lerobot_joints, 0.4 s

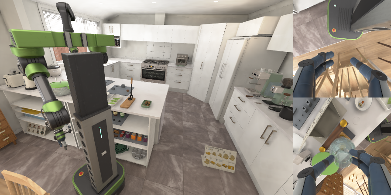R joints 5 60 71 -9 -92 -169, 773 -299 1329, 0 0 -100, -94 33 0, 36, tips 0 -26 144, 12 26 146, -12 27 146. L joints -4 -51 116 3 -105 4, 37 219 840, 0 0 -100, -100 0 0, 40, tips 0 29 145, 12 -28 146, -12 -28 146. Torso joints 767. Base. Camera -927 384 1675, 55 -71 -44, -78 -63 4
{"right_j1.pos": 4.9, "right_j2.pos": 60.1, "right_j3.pos": 71.2, "right_j4.pos": -9.3, "right_j5.pos": -92.1, "right_j6.pos": -169.2, "right_grip.pos": 28, "right_thumb_x.pos": 0.0, "right_thumb_y.pos": -26.5, "right_thumb_z.pos": 144.4, "right_index_x.pos": 11.5, "right_index_y.pos": 25.8, "right_index_z.pos": 146.0, "right_middle_x.pos": -11.5, "right_middle_y.pos": 26.8, "right_middle_z.pos": 146.4, "left_j1.pos": -4.2, "left_j2.pos": -50.9, "left_j3.pos": 115.7, "left_j4.pos": 2.7, "left_j5.pos": -104.8, "left_j6.pos": 4.1, "left_grip.pos": 31, "left_thumb_x.pos": 0.0, "left_thumb_y.pos": 28.8, "left_thumb_z.pos": 145.0, "left_index_x.pos": 11.5, "left_index_y.pos": -27.9, "left_index_z.pos": 146.4, "left_middle_x.pos": -11.5, "left_middle_y.pos": -27.9, "left_middle_z.pos": 146.4, "t1.pos": 766.9, "forward.pos": 0.0, "left.pos": 0.0, "turn_left.pos": 0.0}

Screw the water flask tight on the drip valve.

{"right_j1.pos": 5.0, "right_j2.pos": 60.2, "right_j3.pos": 71.7, "right_j4.pos": -9.1, "right_j5.pos": -92.4, "right_j6.pos": -169.3, "right_grip.pos": 15, "right_thumb_x.pos": 0.0, "right_thumb_y.pos": 2.5, "right_thumb_z.pos": 131.8, "right_index_x.pos": 11.5, "right_index_y.pos": 2.2, "right_index_z.pos": 137.7, "right_middle_x.pos": -11.5, "right_middle_y.pos": 0.5, "right_middle_z.pos": 137.1, "left_j1.pos": -4.0, "left_j2.pos": -51.0, "left_j3.pos": 115.7, "left_j4.pos": 2.6, "left_j5.pos": -104.6, "left_j6.pos": 4.0, "left_grip.pos": 32, "left_thumb_x.pos": 0.0, "left_thumb_y.pos": 29.1, "left_thumb_z.pos": 145.1, "left_index_x.pos": 11.5, "left_index_y.pos": -27.3, "left_index_z.pos": 146.5, "left_middle_x.pos": -11.5, "left_middle_y.pos": -27.3, "left_middle_z.pos": 146.5, "t1.pos": 767.0, "forward.pos": 0.0, "left.pos": 0.0, "turn_left.pos": 0.0}
